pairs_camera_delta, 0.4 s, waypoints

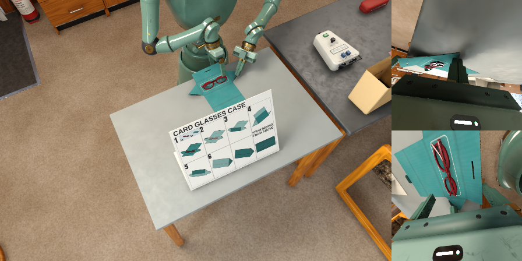R 109 -303 1462, 22 72 65, -40 -54 74, 110. L 210 -287 1487, -32 86 39, 84 45 -30, 0. Base. Camera 1201, -6 -47 -88

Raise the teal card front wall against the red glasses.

R: position x=+4 y=+3 z=-11 rotation rx=-0.4 ry=+0.2 rz=+0.1 grip=-1 | L: position x=+0 y=+4 z=+7 rotation rx=+0.7 ry=+0.5 rz=+0.3 grip=-1 | base forward=+0 left=+0 turn_left=+0.0
